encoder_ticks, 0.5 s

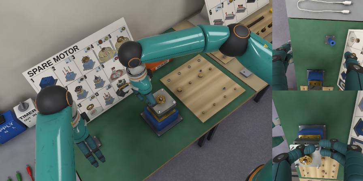R joints 132 35 -81 64 108 -101 72, 566 -17 127, -9 -6 -99, 97 -24 -7, 7, tips 0 -13 129, 12 11 130, -12 12 131. L joints 132 64 -82 74 -73 101 25, 596 225 172, 0 0 -100, 97 -25 0, 126, tips 0 76 146, 12 -74 147, -12 -74 147. Torso joints 357. Base. Camera 277 262 778, 44 -36 -82, -75 -65 -11
3554,2450,1125,2773,3275,901,2863,7,0,-13,129,12,11,130,-12,12,131,3545,2775,1117,2885,1214,3196,2335,126,0,76,146,12,-74,147,-12,-74,147,357,0,0,2048

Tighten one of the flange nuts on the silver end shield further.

3553,2453,1126,2780,3275,902,2862,0,0,-8,129,12,6,130,-12,7,131,3545,2775,1117,2885,1214,3196,2335,126,0,76,146,12,-74,147,-12,-74,147,357,0,0,2048
